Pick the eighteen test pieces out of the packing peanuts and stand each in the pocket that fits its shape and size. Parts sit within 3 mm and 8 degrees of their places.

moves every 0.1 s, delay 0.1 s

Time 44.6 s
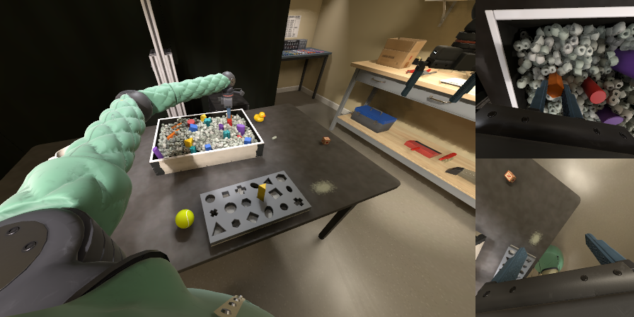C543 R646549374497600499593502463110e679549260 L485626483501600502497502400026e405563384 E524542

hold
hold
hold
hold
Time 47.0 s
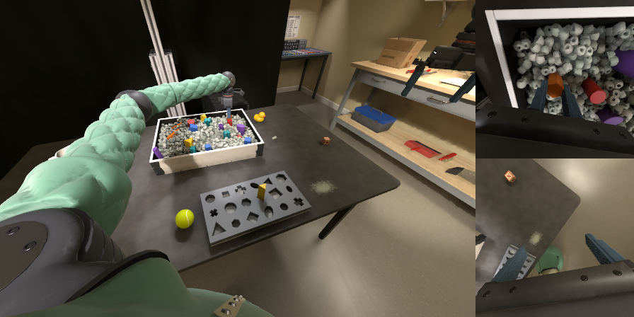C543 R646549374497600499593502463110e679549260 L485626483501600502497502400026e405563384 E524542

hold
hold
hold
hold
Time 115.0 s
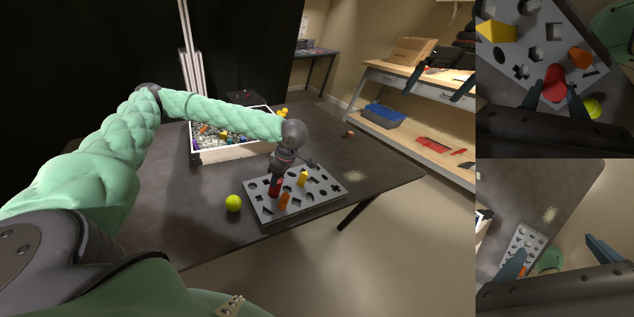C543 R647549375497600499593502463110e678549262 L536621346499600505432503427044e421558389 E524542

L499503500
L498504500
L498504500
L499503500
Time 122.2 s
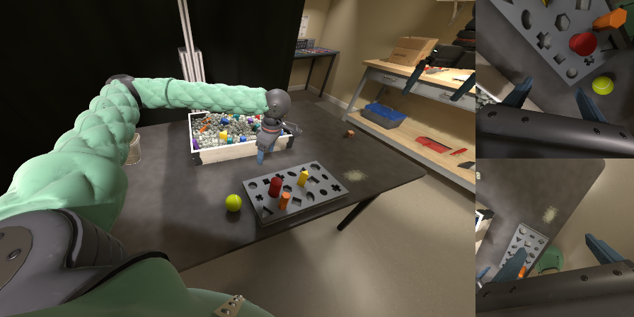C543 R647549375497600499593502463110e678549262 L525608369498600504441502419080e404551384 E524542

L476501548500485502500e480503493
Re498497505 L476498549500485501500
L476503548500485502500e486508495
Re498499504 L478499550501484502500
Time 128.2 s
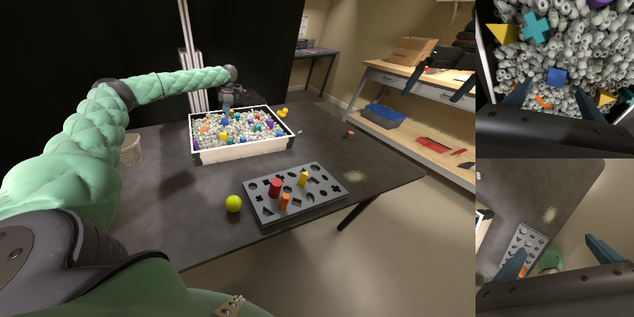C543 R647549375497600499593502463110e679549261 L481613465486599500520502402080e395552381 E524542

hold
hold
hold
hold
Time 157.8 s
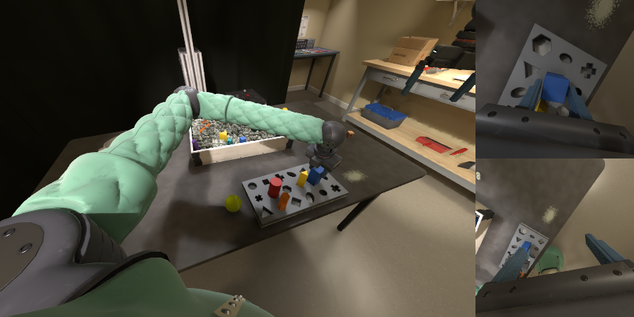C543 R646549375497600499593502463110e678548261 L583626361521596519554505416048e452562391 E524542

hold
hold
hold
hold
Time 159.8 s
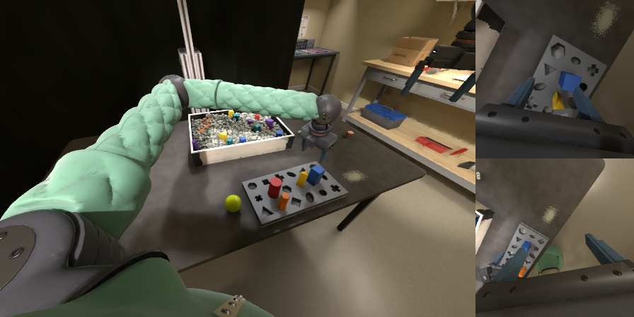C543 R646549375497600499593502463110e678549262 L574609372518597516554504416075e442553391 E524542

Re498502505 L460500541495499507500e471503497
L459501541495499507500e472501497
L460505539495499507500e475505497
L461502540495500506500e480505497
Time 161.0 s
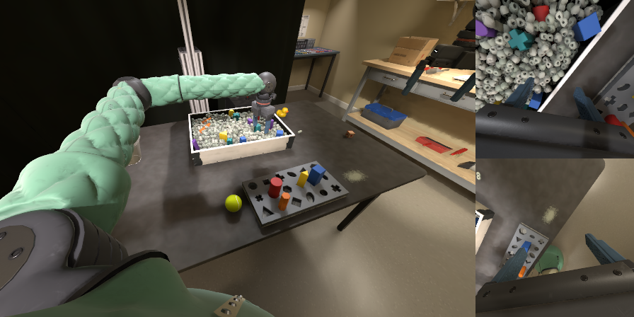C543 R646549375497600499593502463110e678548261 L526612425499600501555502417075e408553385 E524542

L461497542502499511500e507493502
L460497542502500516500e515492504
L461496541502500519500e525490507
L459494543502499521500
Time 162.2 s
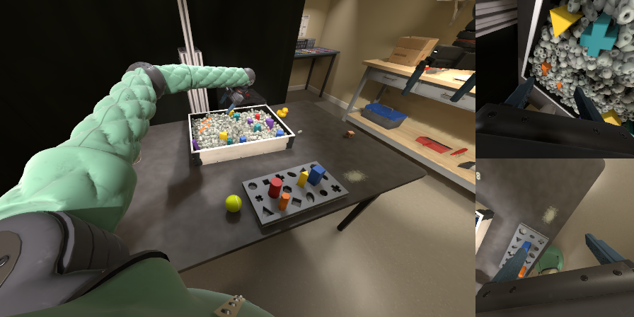C543 R646549374497600499593502463110e678548261 L477608479437578505543540419075e422543388 E524542

L492500508
hold
hold
L500498499
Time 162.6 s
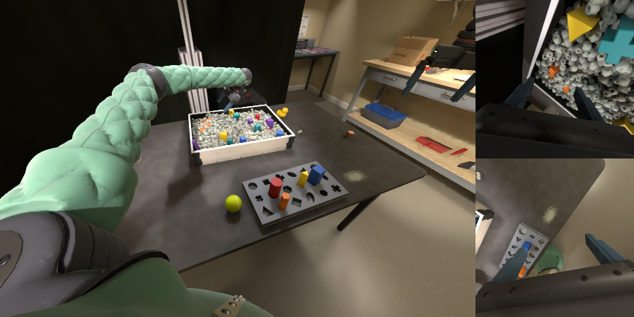C543 R646549374497600499593502463110e678548261 L474609482437577506542540419075e423544388 E524542

hold
hold
L500498498
L501498498
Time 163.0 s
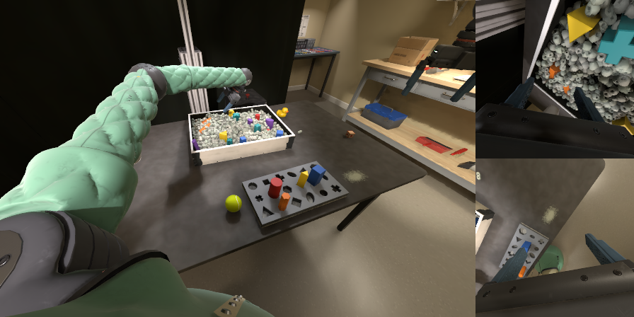C543 R646549374497600499593502463110e678548261 L474608482436577506542541419075e423544388 E524542

hold
hold
hold
hold
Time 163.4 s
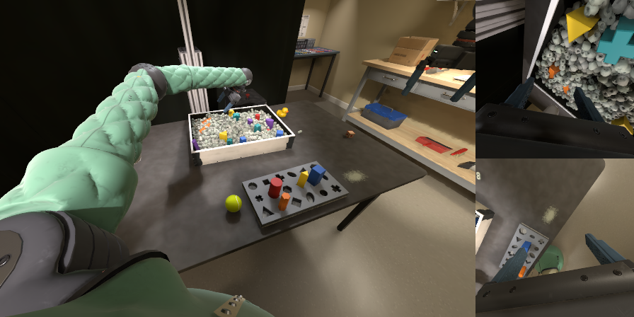C543 R646549374497600499593502463110e678548261 L474608482437577506542541419075e423544388 E524542

hold
hold
hold
hold
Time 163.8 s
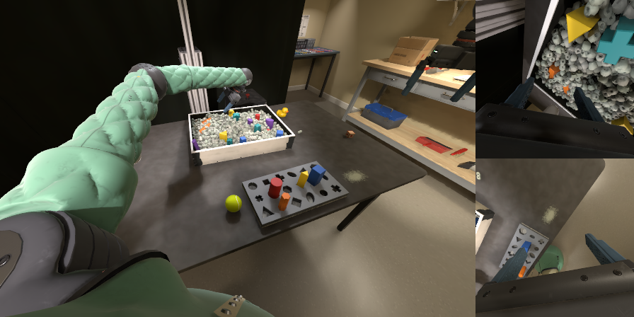C543 R646549374497600499593502463110e678548261 L474608482437577506542541419075e423544388 E524542

hold
hold
hold
hold
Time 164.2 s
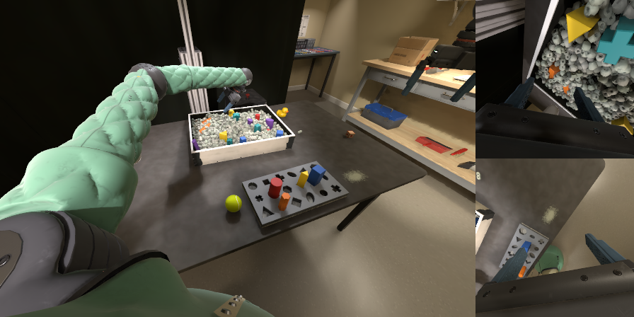C543 R646549374497600499593502463110e678548261 L474608482437577506542541419075e423544388 E524542

hold
hold
hold
hold
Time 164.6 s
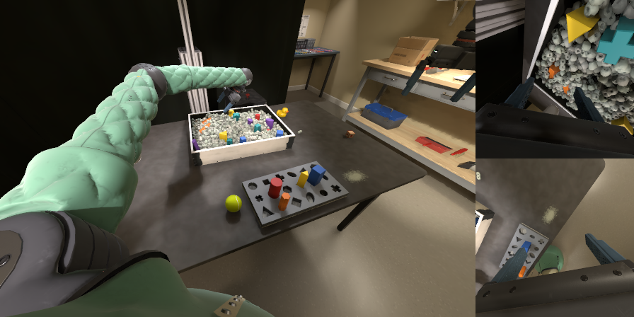C543 R646549374497600499593502463110e678548261 L474608482437577506542541419075e423544388 E524542

hold
hold
hold
hold
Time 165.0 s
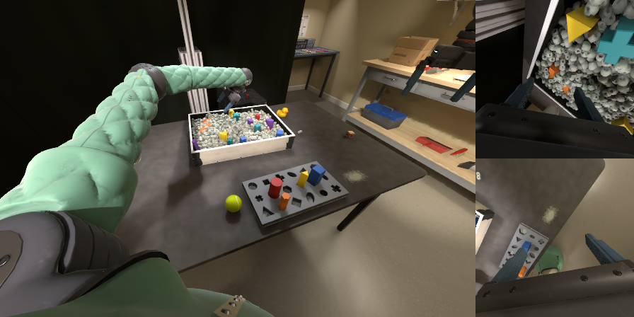C543 R646549374497600499593502463110e678548261 L474608482437577506542541419075e423544388 E524542

hold
hold
hold
hold
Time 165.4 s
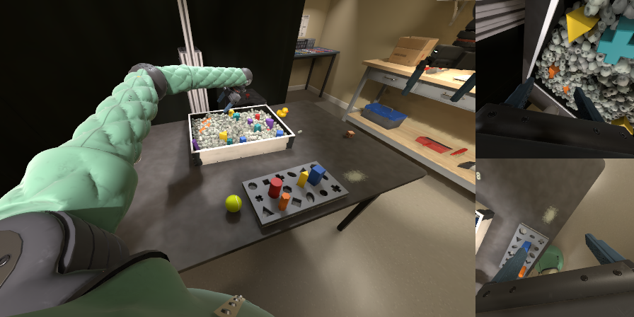C543 R646549374497600499593502463110e678548261 L474608482437577506542541419075e423544388 E524542

hold
hold
hold
hold
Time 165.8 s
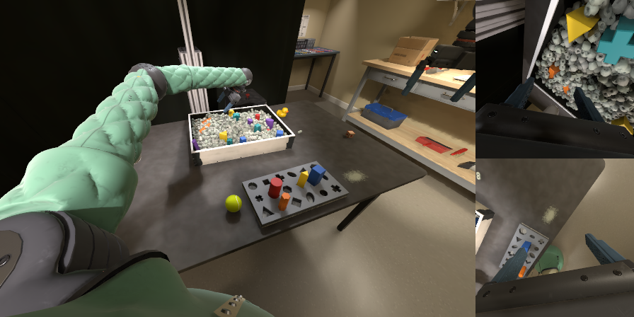C543 R646549374497600499593502463110e678548261 L474608482437577506542541419075e423544388 E524542

hold
hold
hold
hold
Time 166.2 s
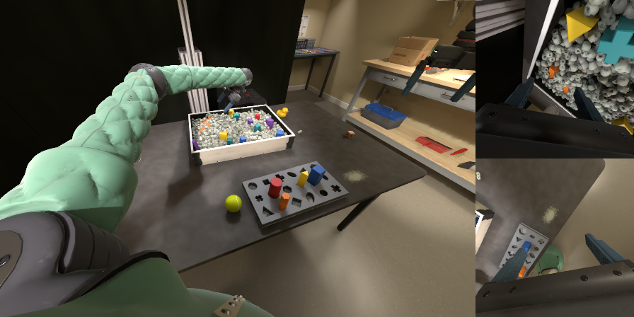C543 R646549374497600499593502463110e678548261 L474608482437577506542541419075e423544388 E524542

hold
hold
hold
hold
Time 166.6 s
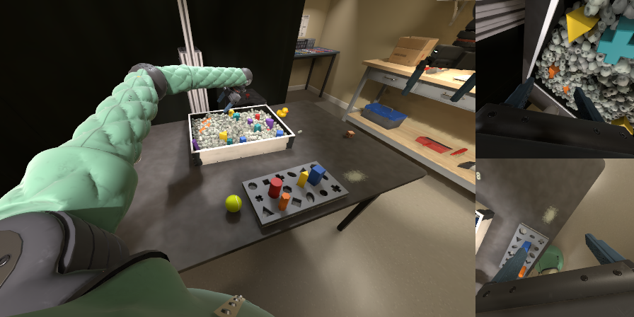C543 R646549374497600499593502463110e678548261 L474608482437577506542541419075e423544388 E524542

hold
hold
hold
hold
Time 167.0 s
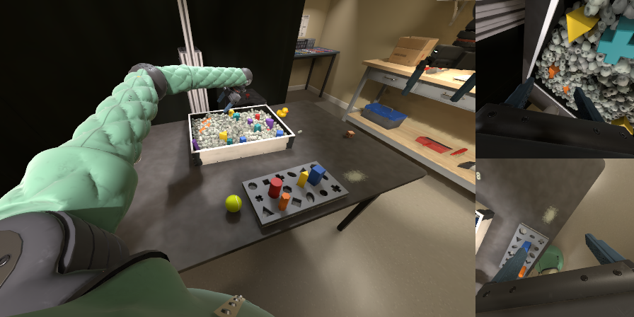C543 R646549374497600499593502463110e678548261 L474608482437577506542541419075e423544388 E524542

hold
hold
hold
hold
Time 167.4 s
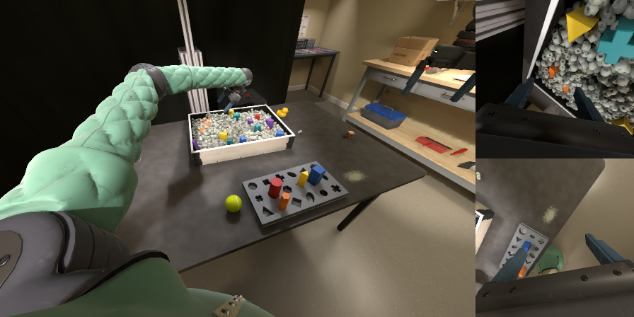C543 R646549374497600499593502463110e678548261 L474608482437577506542541419075e423544388 E524542

hold
hold
hold
L496502498501500500470
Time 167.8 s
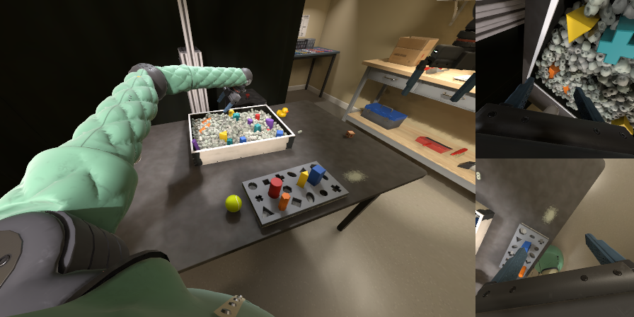C543 R646549374497600499593502463110e678548261 L474608482437577506542541419075e423544388 E524542

L491507498
L483516499501501498500
L478522500501501497500
L475526500502501496500e489516499
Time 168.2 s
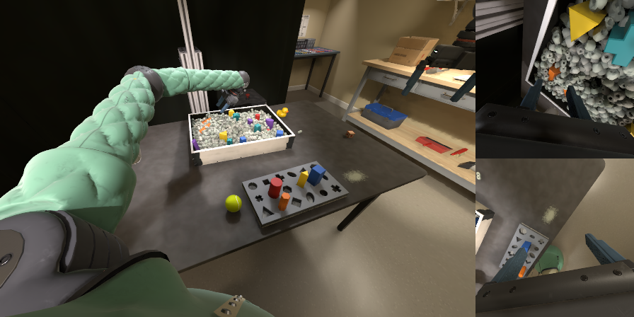C543 R646549374497600499593502463110e678548261 L470613482438578507542541419045e420545388 E524542

L477527500502501496500e491516499
L480525501502501497500e496514500
L483522501
L485519501
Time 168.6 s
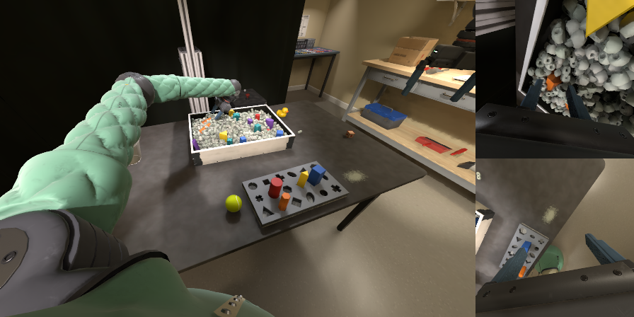C543 R646549374497600499593502463110e679549261 L461625483441580510543541420045e411550386 E524542

L487517500
L490514500
L490512500
L491510499
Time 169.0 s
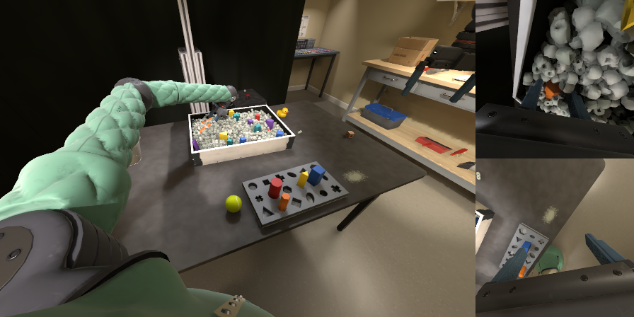C543 R646549374497600499593502463110e679549261 L456633484441580510543541420045e409554385 E524542

L493507499
hold
L499499499
L500498499500500500466
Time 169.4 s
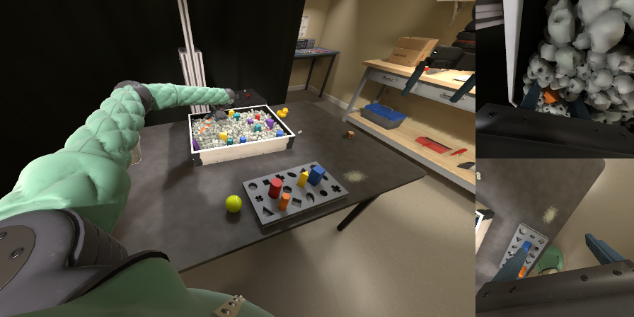C543 R646549374497600499593502463110e679549261 L453636484441580510543541420045e407556385 E524542

hold
hold
hold
hold
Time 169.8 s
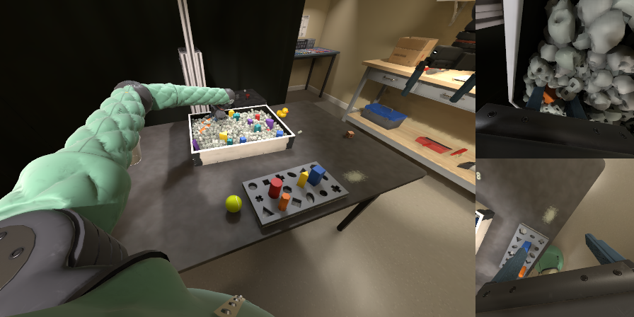C543 R646549374497600499593502463110e679549261 L453636484441580510543541420034e407556385 E524542

hold
hold
hold
hold
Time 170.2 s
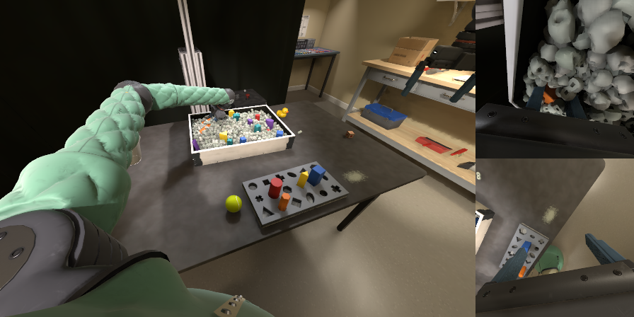C543 R646549374497600499593502463110e679549261 L453636484441580510543541420034e407556385 E524542

hold
L502492498
L504486496
L510480494
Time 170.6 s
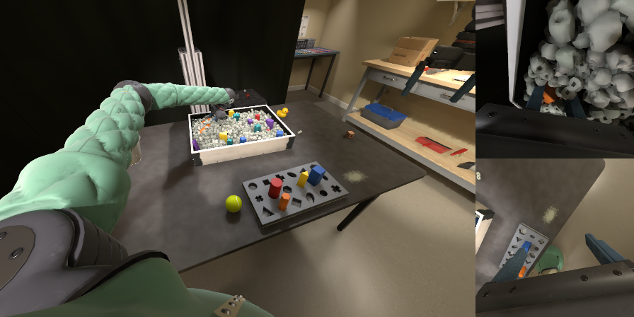C543 R646549374497600499593502463110e679549260 L454635484441580510543541420034e407555385 E524542

L516476492
L521469493500501500500e519489505
L521463494501503498500
L514461494504506490500
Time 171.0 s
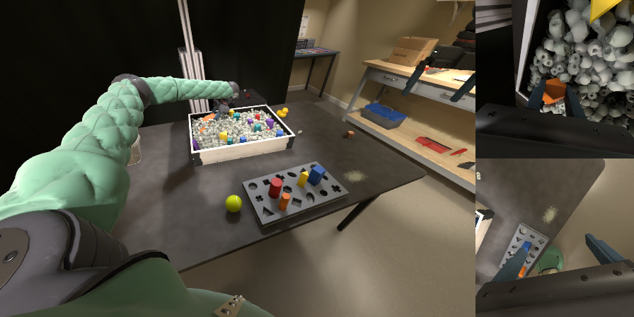C543 R646549374497600499593502463110e679548261 L461624481442581511542541419034e408550385 E524542

L505464492507508481500
L496468492508508475500
L492472494508507471500
L489476495508507470500e448506475
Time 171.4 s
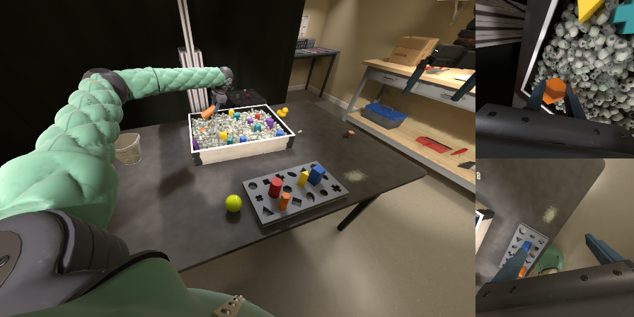C543 R646548374497600499593502463110e679548261 L463610479467591524544537418034e393545380 E524542

L488479494507507469500
L487480493507507469500
L484482493506506469500
L482484493506506468500
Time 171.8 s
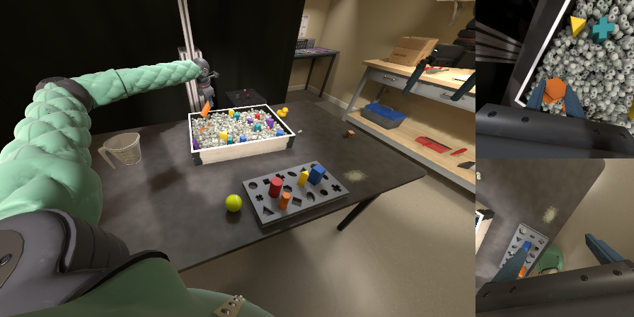C543 R647548375497600499593502463110e679548261 L458602477511593535550525417034e369548367 E524542

L482486494505506469500
L482489495504505472500e472513475
L485491496503504476500
L489491498502502483500
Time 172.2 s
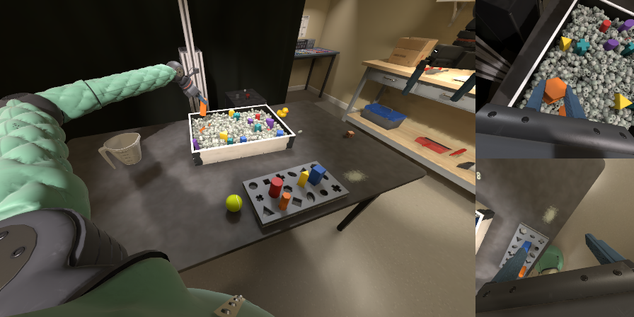C543 R647549375497600499593502463110e679549261 L451598475549578538551509414034e352555353 E524542

L492493499502501490500
L497494499501501495500
hold
hold
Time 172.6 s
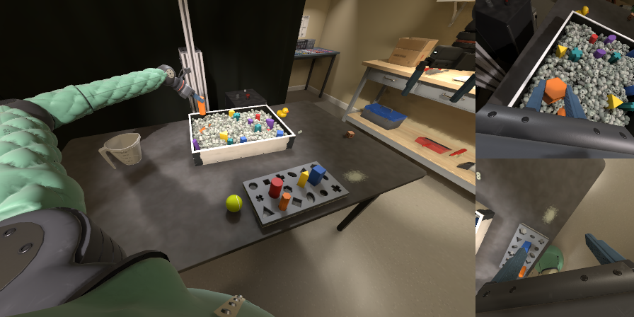C543 R647549375497600499593502463110e679549261 L448596475560570538550504413034e347557348 E524542

hold
hold
hold
L501498498
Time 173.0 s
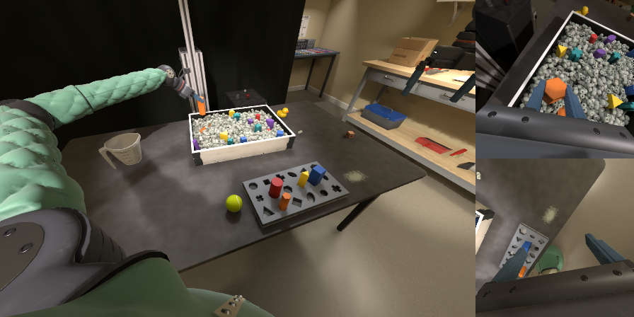C543 R647549375497600499593502463110e679549261 L448596475560570538550504413034e347557348 E524542

L502498498
hold
hold
hold
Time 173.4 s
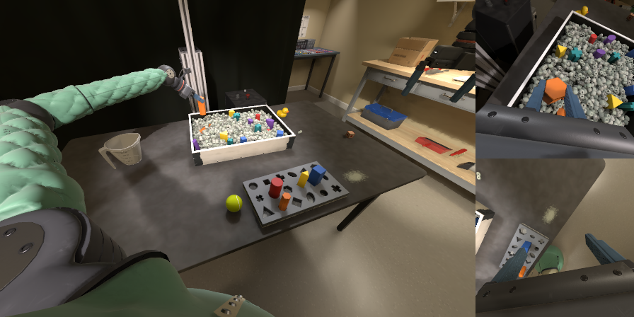C543 R647549375497600499593502463110e679549261 L449596475560570538550504413034e347557348 E524542

hold
hold
hold
hold
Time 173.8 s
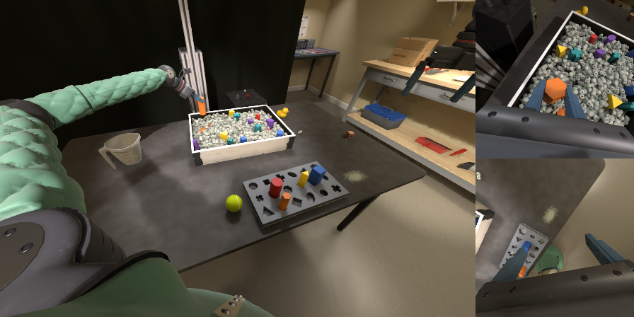C543 R647549375497600499593502463110e679549261 L448596475560570538550504413034e347557348 E524542

hold
hold
hold
hold
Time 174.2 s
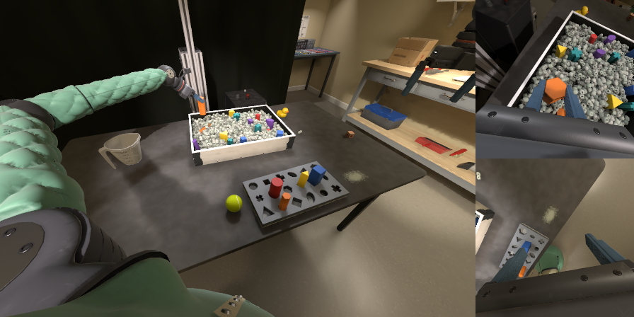C543 R647549375497600499593502463110e679549261 L448596475560570538550504413034e347557348 E524542

hold
hold
hold
hold
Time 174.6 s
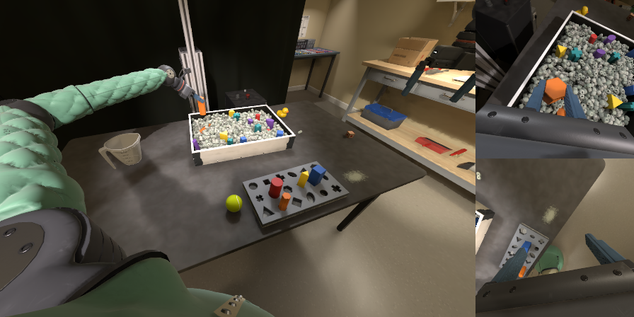C543 R647549375497600499593502463110e679549261 L448596475560570538550504413034e347557348 E524542

hold
hold
hold
hold
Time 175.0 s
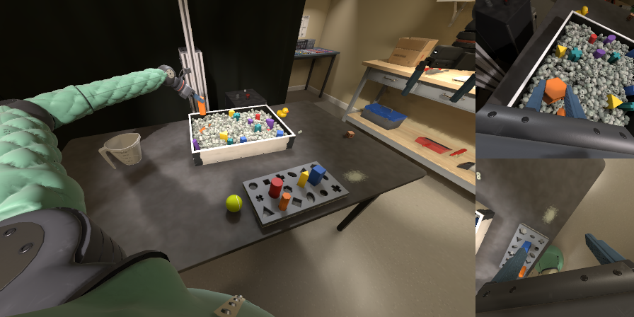C543 R647549375497600499593502463110e679549261 L448596475560570538550504413034e347557348 E524542

hold
hold
hold
hold
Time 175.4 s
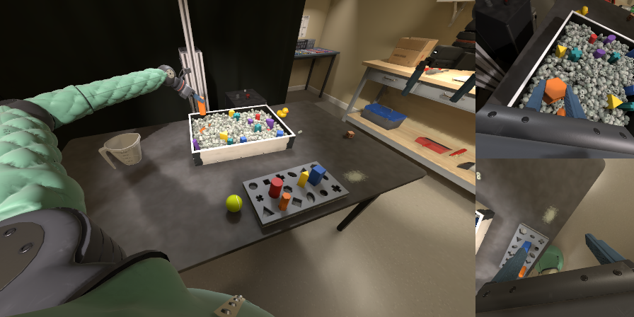C543 R647549375497600499593502463110e679549261 L448596475560570538550504413034e347557348 E524542

hold
hold
hold
hold
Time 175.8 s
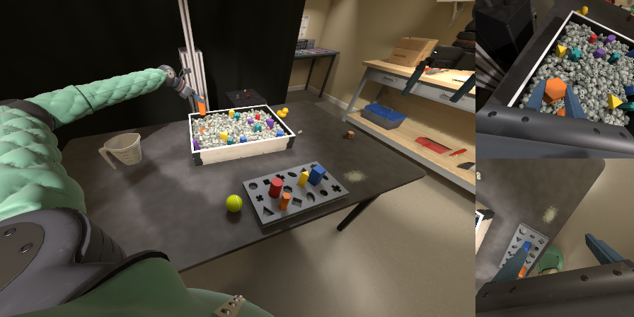C543 R647549375497600499593502463110e679549261 L448596475560570538550504413034e347557348 E524542

hold
hold
hold
hold
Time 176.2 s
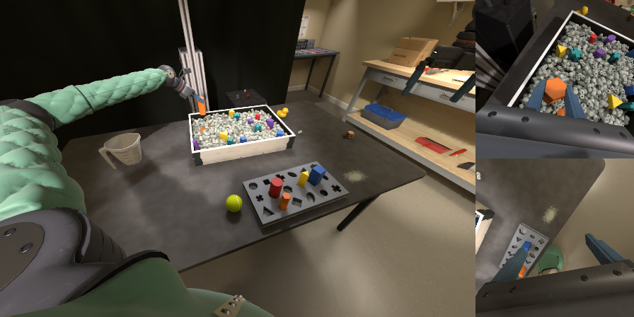C543 R647549375497600499593502463110e679549261 L448596475560570538550504413034e347557348 E524542

hold
hold
hold
hold
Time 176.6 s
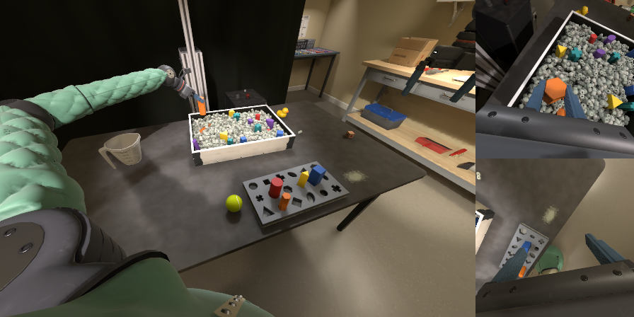C543 R647549375497600499593502463110e679549261 L448596475560570538550504413034e347557348 E524542

hold
hold
hold
hold
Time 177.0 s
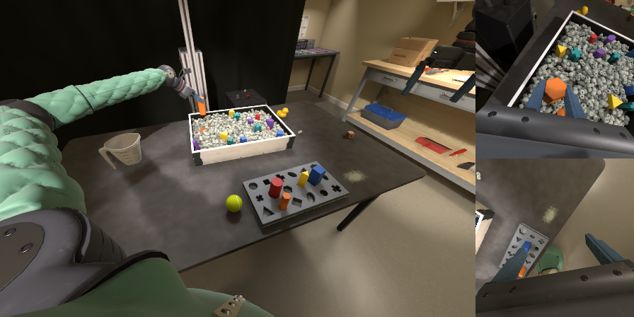C543 R647549375497600499593502463110e679549261 L448596475560570538550504413034e347557348 E524542

hold
hold
hold
hold
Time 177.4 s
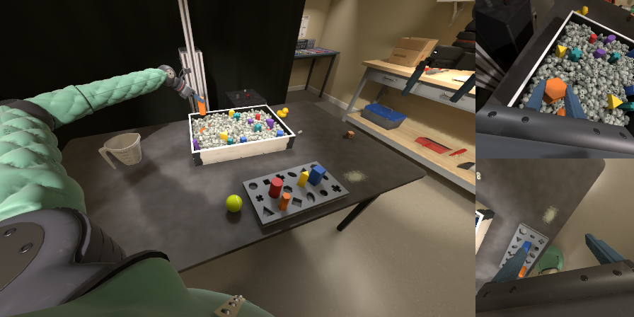C543 R647549375497600499593502463110e679549261 L448596475560570538550504413034e347557348 E524542

hold
hold
hold
hold
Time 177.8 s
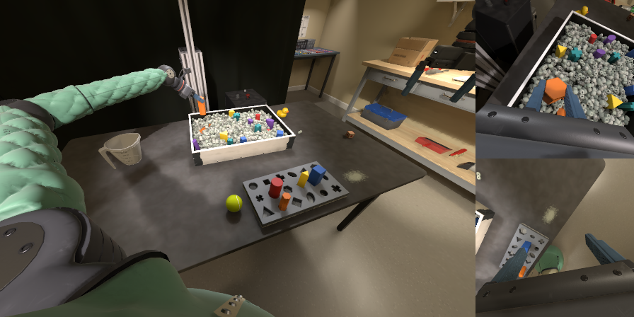C543 R647549375497600499593502463110e679549261 L448596475560570538550504413034e347557348 E524542

hold
hold
hold
hold
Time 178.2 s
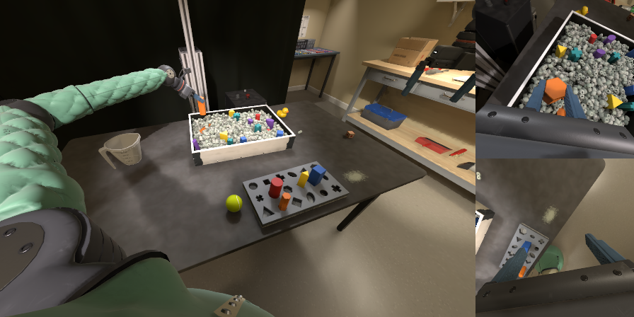C543 R647549375497600499593502463110e679549261 L448596475560570538550504413034e347557348 E524542

hold
hold
hold
hold
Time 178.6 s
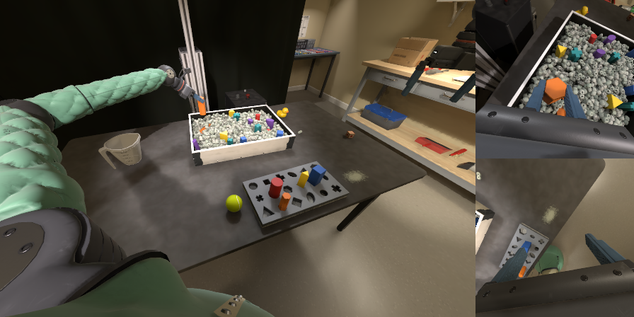C543 R647549375497600499593502463110e679549261 L448596475560570538550504413034e347557348 E524542

hold
hold
hold
hold
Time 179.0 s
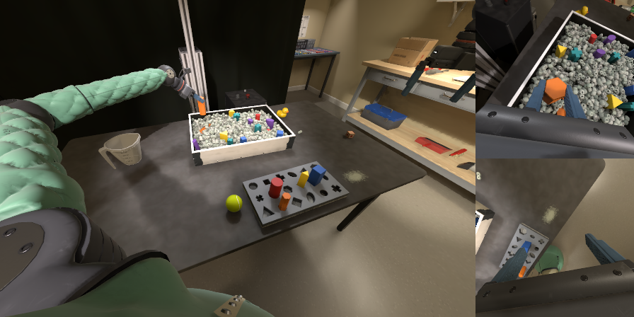C543 R647549375497600499593502463110e679549261 L448596475560570538550504413034e347557348 E524542

hold
hold
hold
hold
